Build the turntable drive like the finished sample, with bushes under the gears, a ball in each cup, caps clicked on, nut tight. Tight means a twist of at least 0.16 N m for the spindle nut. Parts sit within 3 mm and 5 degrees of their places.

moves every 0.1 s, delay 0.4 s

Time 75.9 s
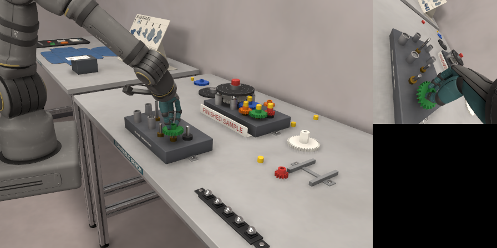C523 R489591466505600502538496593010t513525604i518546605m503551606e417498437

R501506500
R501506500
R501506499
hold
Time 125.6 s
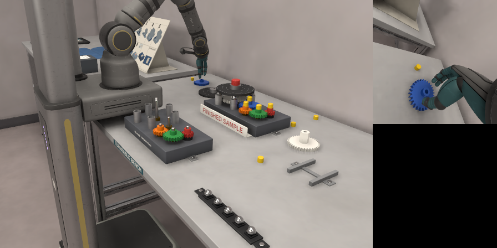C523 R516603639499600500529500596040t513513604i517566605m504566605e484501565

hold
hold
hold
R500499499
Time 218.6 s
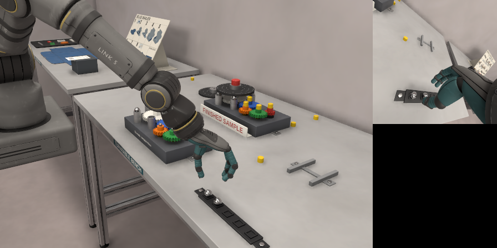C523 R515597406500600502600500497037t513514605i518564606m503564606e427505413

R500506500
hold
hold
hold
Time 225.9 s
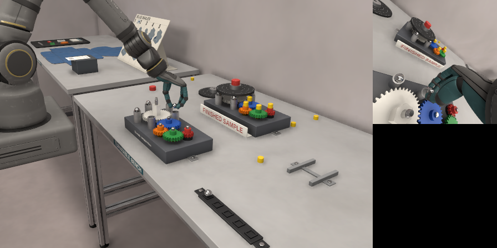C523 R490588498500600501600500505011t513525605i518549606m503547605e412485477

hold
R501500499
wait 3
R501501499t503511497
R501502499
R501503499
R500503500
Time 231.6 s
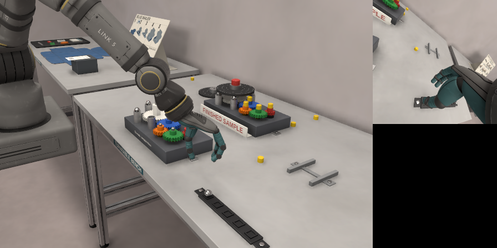C523 R510593418500600501600500497037t513515605i518564605m503564605e424495422

R502517495
R501511498
hold
hold
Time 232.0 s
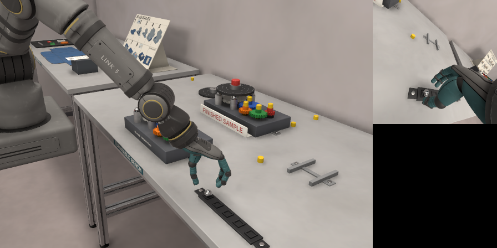C523 R511603411500600501600500497037t513515605i518564605m503564605e428503416

hold
hold
hold
hold
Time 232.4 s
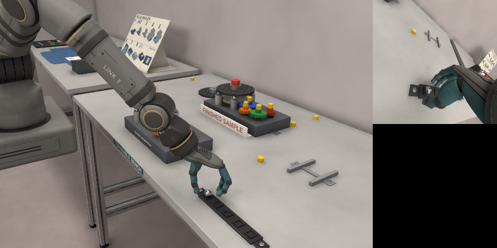C523 R512606411500600501600500497037t513515605i518564605m503564605e429505415

R500499501
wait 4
R501502501
R501504501
R502505501
R501505501
R501504501
hold
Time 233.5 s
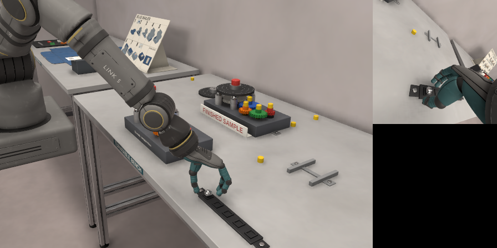C523 R512606411500600501600500497037t513515605i518564605m503564605e429505415

hold
hold
hold
Rt500508500i500495500m500495500
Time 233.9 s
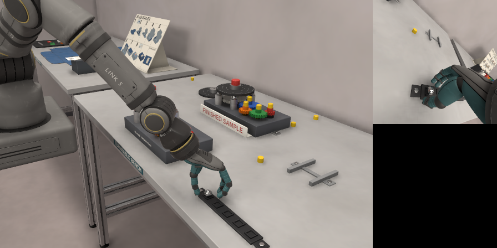C523 R512608411500600501600500497037t513515605i518564605m503564605e430506415

hold
Ri500495500m500495500
Rt500506500i500495500m500495500
Rt500505500i500495500m500495500
Rt500505500i500494500m500495500
Rt500506500i500494500m500495500
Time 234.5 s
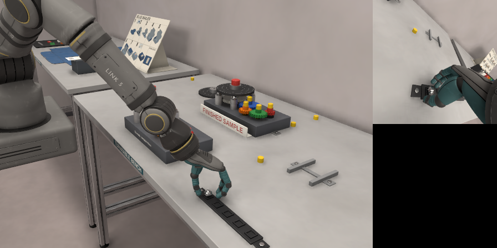C523 R512608411500600501600500497027t513521605i518560605m503560605e430506416

Rt500501499i500494500m500495500
Ri500494500m500495500
Ri500499500m500494500
Rt500508498i499497498m500499499
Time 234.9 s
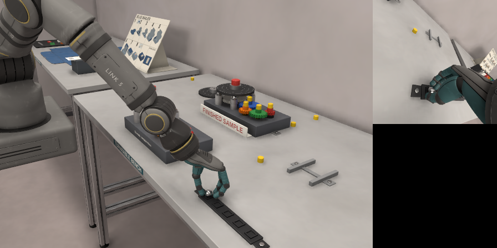C523 R512608411500600501600500497016t513526605i518554606m503554605e430506416

Rt501513497i499496498
Rt501512498
Rt501509498m500498499
R500500500i500494498
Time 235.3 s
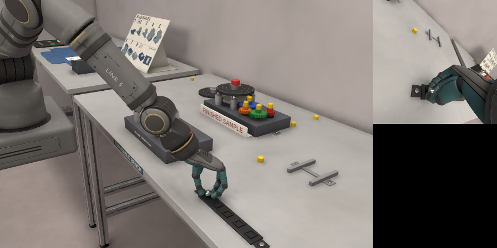C523 R512608411500600501600500497013t513524605i518551606m503549606e430506416

hold
hold
Rt501509498
R500498500
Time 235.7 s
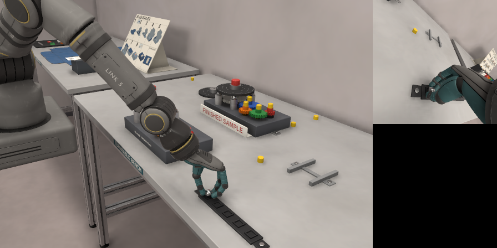C523 R512608411500600501600500497012t513527605i518552606m503551605e430506416

R500494500i499494498
R500487501t501510497m501497498
R500480501
R498472503i500493498
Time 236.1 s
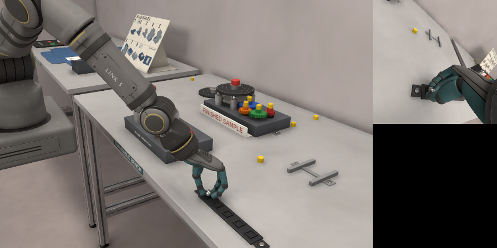C523 R512608411500600501600500497012t513527605i518551605m503551605e430506415

R497464505500501500500
R492459513
R487457523500502500500i499493498m500496499
R481463535t501510497
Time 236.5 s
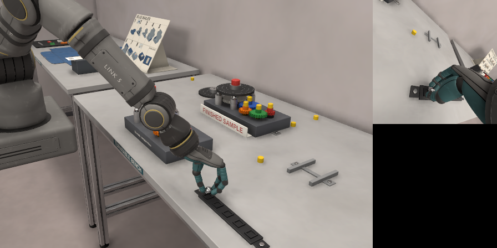C523 R512604411500600501600500497011t513527605i518552605m504551605e428503416

R478471545500502500500t501511497
R477480552500503501500
R477485555500503501500
R476488556500504501500
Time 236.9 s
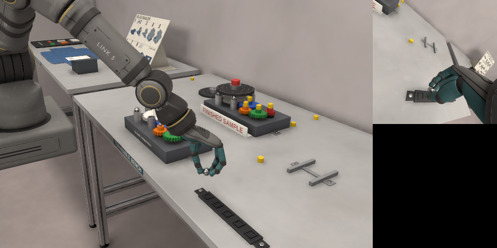C523 R509592415501600501600499495011t513528605i518552605m504551605e422493423

R475489555
R475490552500503500500
R476491548500503500500
R478493544501503500500e478491533
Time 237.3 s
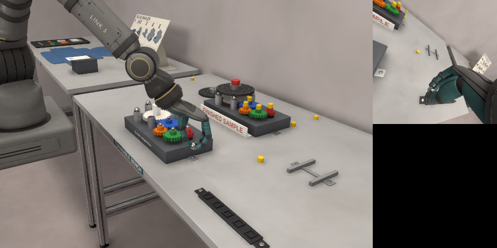C523 R502585431501600500600500492011t513528605i518552606m504551605e417484438

R479494544501503500500
R479495545501503500500
R479497548500503500500
R477499551500503500500
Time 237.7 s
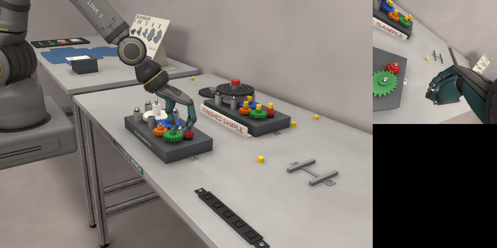C523 R493582447501600500599499489011t513528605i518552606m504551605e410480453

R475500553500503500500
R474502553500503500500
R475504551
R477509545
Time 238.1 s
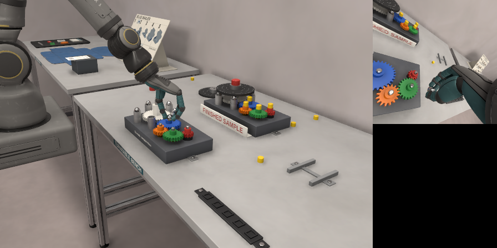C523 R486580461500600501599500486011t513528605i518552606m504551605e403478457

R481513538
R485517529
R489518520
R494516513
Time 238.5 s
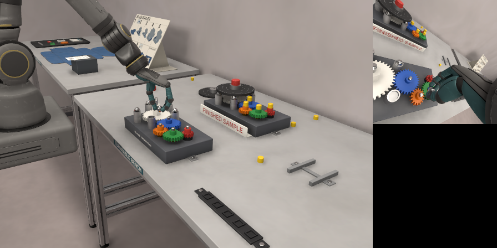C523 R478581478501600500599499483011t513528605i518552606m504551605e401478458

R497512507
hold
hold
hold
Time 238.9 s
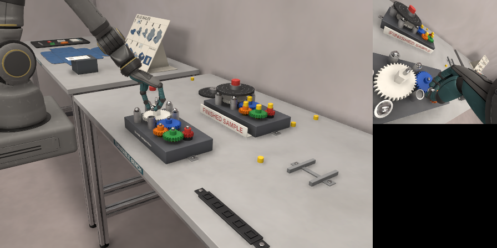C523 R473586487501600500598499483011t513528605i518552606m504551605e403479463

hold
hold
hold
R501500499
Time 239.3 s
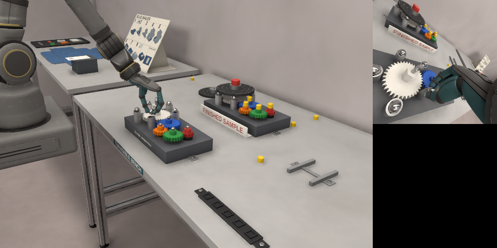C523 R473588488501600501599500483011t513528605i518552606m504551605e404479465

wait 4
R500501499
R500502499
R500503498
R500504499
R500504499
R500504499
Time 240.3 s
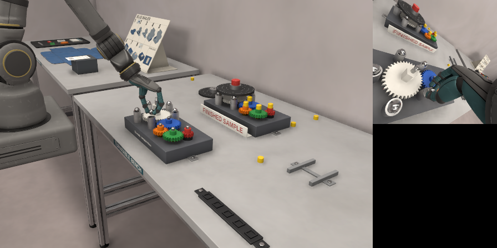C523 R473589488501600501599500483011t513528605i518552606m504551605e404479465

R500503500
R501503500
hold
hold
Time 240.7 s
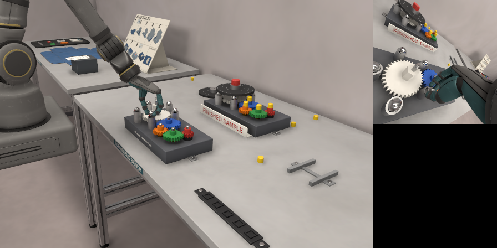C523 R472590488500600501599500483011t513528605i518552606m504551605e405480466

hold
hold
R500500500t500506498i500495499m500498499
Rt500501500i500499500m500499500
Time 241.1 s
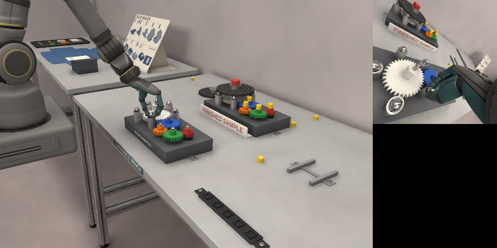C523 R473591488501600501599500483011t513528605i518552606m504551605e406480466

Rt500499500i500501500m500501500
Rt500499500i500502500m500502500
Rt500498500i500502500m500503500
Rt500498500i500503500m500503500
Rt500493500i500507500m500507500
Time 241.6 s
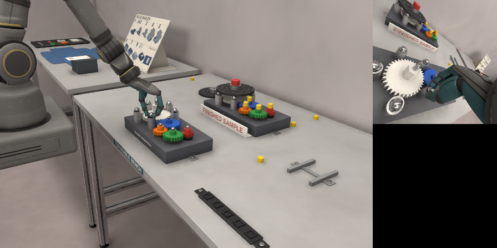C523 R472591488501600501599500483013t513526605i518552606m504552606e406480466

Rt500489500i500510500m500510500
hold
Rt500494499
Ri499501499
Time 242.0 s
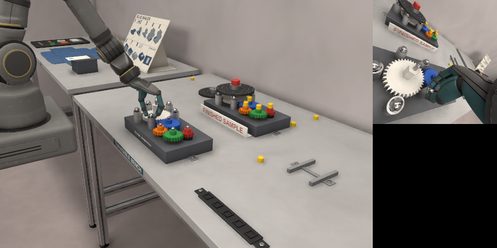C523 R472591488501600501599500483020t512523605i518556606m503556606e406480466

hold
hold
hold
hold
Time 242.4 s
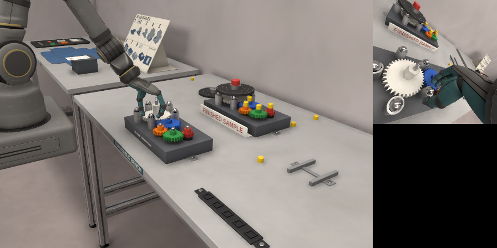C523 R472591488501600501599500483037t512514604i518564605m503564606e406480466

hold
R501496500t500499500i500502500m500501499
R501491500
R506482498m500501500
R512476496500499500500
R525472493
R537473490500498500500
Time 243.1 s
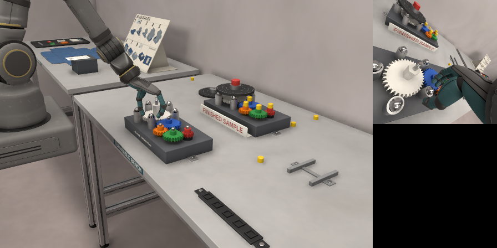C523 R472590488501600501599500483039t512514604i517565605m503565605e405480466

R548477487500498500500
R554483484500497500500
R557489483500496500500
R557493482
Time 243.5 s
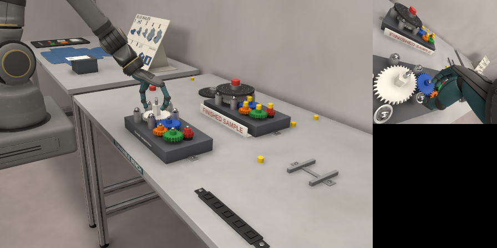C523 R478582486500600501599500484039t512513604i517565605m503565605e403479462

R557496481500496499500
R556499479500496499500
R555504476500496499500
R553509474500496500500
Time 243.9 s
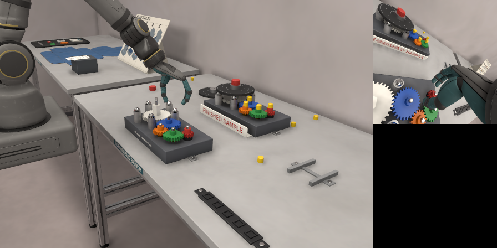C523 R495578481500600501599500487039t512513604i517565605m503565605e411481464

R551514472500496500500
R550517470501496500500
R549519470501496499500
R549520471500496499500
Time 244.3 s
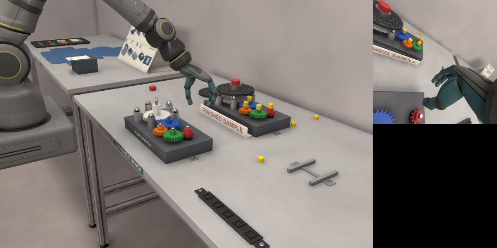C523 R513578475500600500600500491039t512513604i517565605m503565605e423486462

R549522471
R548523471500497499500
R544526472
R538528476500497499500
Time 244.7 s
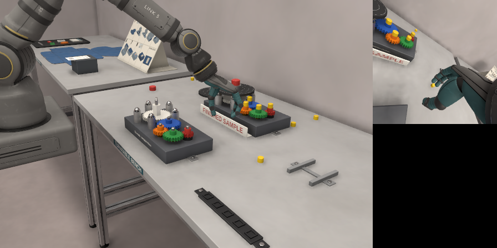C523 R529584466500600501600500495039t512513604i517565605m503565605e436495455

R530528481
R522527487
R515523493
R509518496
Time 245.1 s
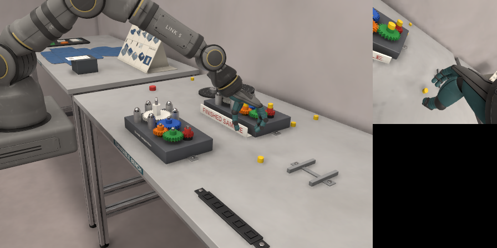C523 R543592457500600501600500498039t512513604i517565605m503565605e447509448

hold
R502505500
hold
hold
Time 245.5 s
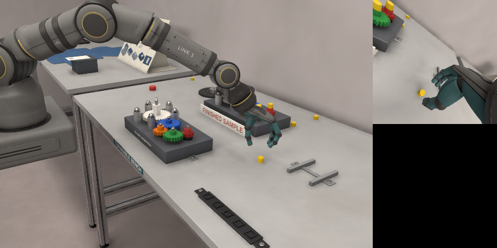C523 R549599454500600501600500499039t512513604i517565605m503565605e452519445

hold
hold
hold
hold
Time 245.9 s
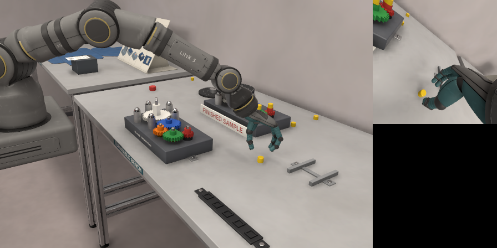C523 R550601454501600501600499499039t512513604i517565605m503565605e452520446

R499499500
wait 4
R500502500
R500504500500499500500
R500507501
R501510501
R501514500
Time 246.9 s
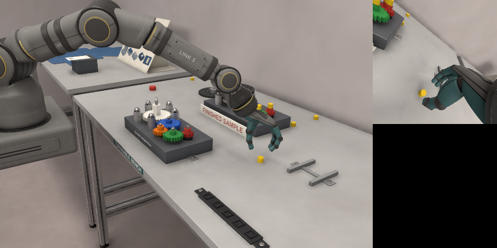C523 R549601454501600501600499499039t512513604i517565605m503565605e452520446

R502517500
R501518499
R502515499
R501512500
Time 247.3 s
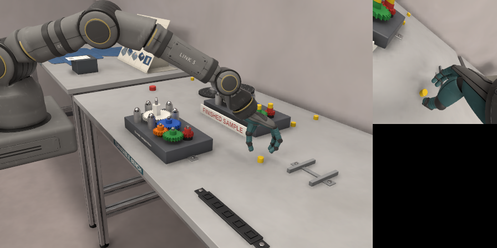C523 R550603454501600501600499500039t512513604i517565605m503565605e453522446

R501508500
hold
hold
hold
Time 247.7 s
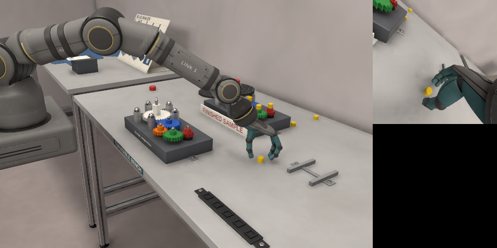C523 R550608453500600501600500500039t512513604i517565605m503565605e454526446

R499499500t500503500i500498500m500497500
R498498500t500505500i500495500m500495500
Rm500495500
Rt500504500i500496500m500495500
Rt500504500i500496500m500495500
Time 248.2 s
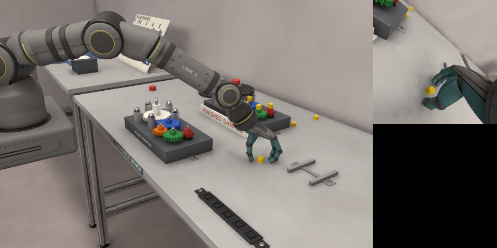C523 R550610453501600501600499500039t512513604i517565605m503565605e454526446

Ri500496500m500495500
Rt500504500i500496500m500495500
Rt500504500i500496500m500495500
Rt500504500i500496500m500495500
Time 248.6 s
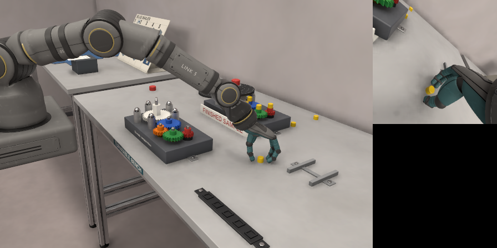C523 R550610453501600501600499500029t512518604i517560605m503559605e454526446

Rt500504500i500496500m500495500
Rt500504500i500496500m500495500
Rt500504500i500496500m500495500
Rt500502500i500496500m500495500
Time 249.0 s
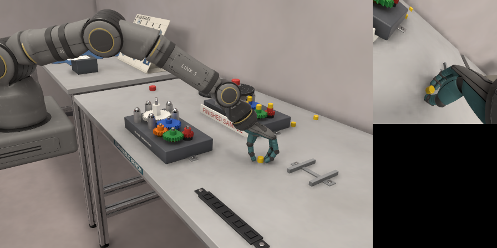C523 R550610453501600501600499500019t513522604i517555605m503553605e454526446

Ri500499500m500499500
Rt501507498i500497499m500499499
Rt501512496i500494498m500498498
Rt501515495i500492497m500496497
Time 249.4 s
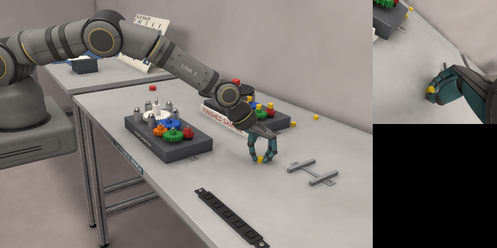C523 R550610453501600501600499500012t513525605i517552605m503548606e454526446

Rt501513496
R500497500t501510497m500495498
R500493500t501508498i499494498m501496499
R500485501
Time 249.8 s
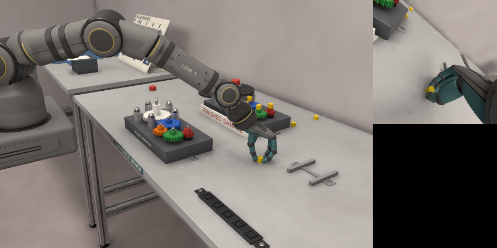C523 R550610453501600501600499500010t513527604i518551605m503548605e454526446

R499476501t501509498e495486496
R495467503500501500500
R488459506
R477457512500502501500
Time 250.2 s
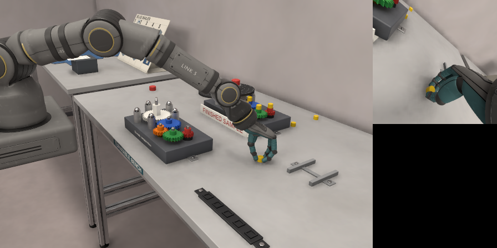C523 R550609453501600501600499500009t513527604i518551605m503547605e454525446

R466460518500502501500t501511497
R457467522500503501500t501512496i500493498
R453475525t501513495i500492497m500496498
R451479527500503500500t501514495
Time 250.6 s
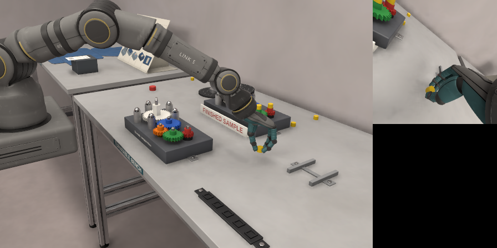C523 R548599455501600501600499499009t513527605i517551605m504547605e450515446

R451481530500503501500t501513496i499491497
R451482530500503501500m500495498
R451485529500503501500
R450489527500503501500
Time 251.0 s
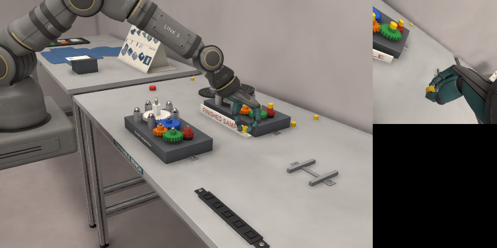C523 R535588461501600501600499497009t513528604i518551605m504547605e440499452

R449492527500503501500
R447495527500503501500
R446498527500503500500
R445502525500503500500
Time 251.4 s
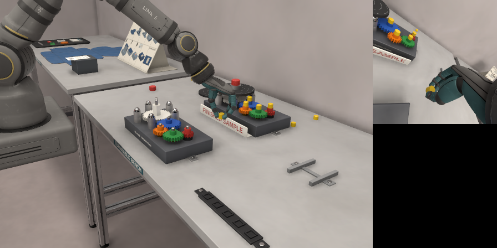C523 R519583470501600501600499494009t513527604i518551605m504547605e428489460

R447506523
R454511519500502501500e474493509
R464517516
R476519511
